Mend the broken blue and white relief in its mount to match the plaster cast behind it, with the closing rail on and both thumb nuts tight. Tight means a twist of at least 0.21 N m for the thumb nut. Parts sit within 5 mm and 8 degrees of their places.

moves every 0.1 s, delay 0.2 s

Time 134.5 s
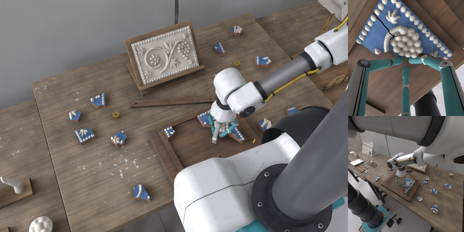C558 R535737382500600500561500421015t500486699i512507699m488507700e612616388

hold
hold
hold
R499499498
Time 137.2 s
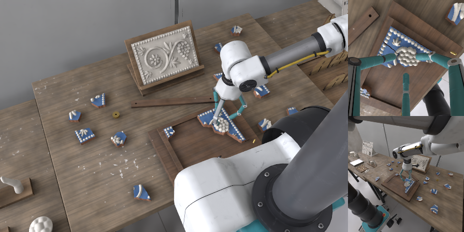C558 R539723396501600500543499410049t500469699i527516700m473516700e619607386

R519502557501522500500
R518505557501522500500
R518509555501521499500
R516514551501520499500e484506509
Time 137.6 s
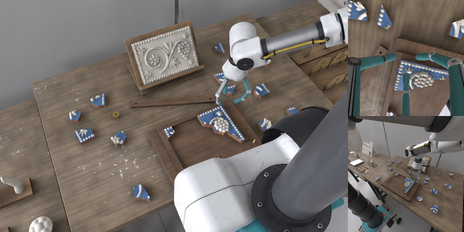C558 R546724417500600500517499401049t500469699i527516700m473516700e619606386

R514517545501518500500
R510514533501513500500
R505508519
R502502508501503500500
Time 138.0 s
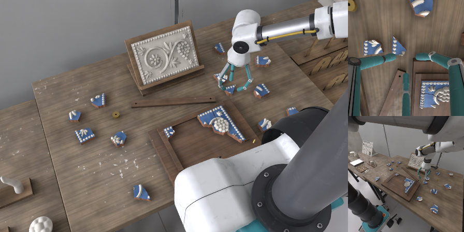C558 R551729435501600499493499400049t500469699i527516700m473516700e614608389

R500500501
hold
hold
R499501499
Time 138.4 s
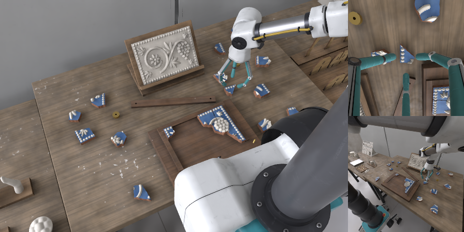C558 R553731441500600500486500401049t500469699i527516700m473516700e612609390

R499503499t500501500i499499500m502499500
R499508500m501499500
R499513500
R499518500
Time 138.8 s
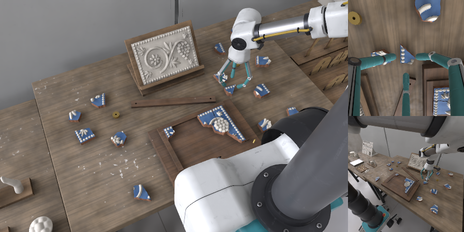C558 R552732441500600500486500401048t500469699i526515700m474515700e612610390

R498520499
R499520499
R499518499
R500514499
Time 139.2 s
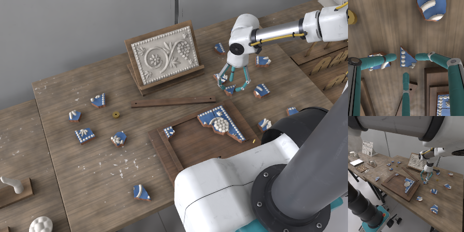C558 R552739441500600500486500401047t500470699i526515700m474515700e610613390

R499509498
hold
hold
R500499498
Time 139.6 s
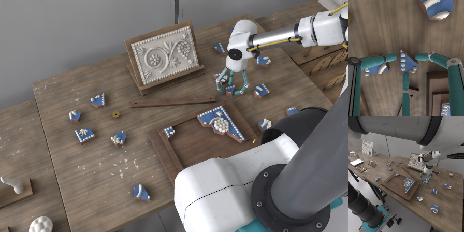C558 R552744441500600500486500401047t500470699i526515700m474515700e607616391

Rt500503500i497499500m503498500
Rt500505500i495498500m505497500
Rt500505500i496497500m505497500
Rt500505500i496497500m505497500
Rt500505500i496497500m505497500
